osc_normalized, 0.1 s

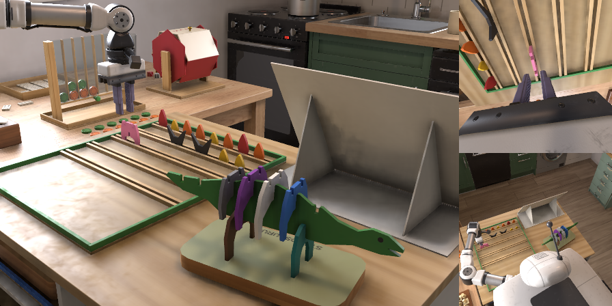R 796 140 103, 0 0 -100, -99 10 0, 21. Base. Camera -56 -838 487, 74 56 -37, 60 -80 0

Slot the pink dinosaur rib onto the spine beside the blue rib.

[0.000, 0.003, -0.012, 0.000, 0.000, 0.000, 0.61, 0.000, 0.000, 0.000]
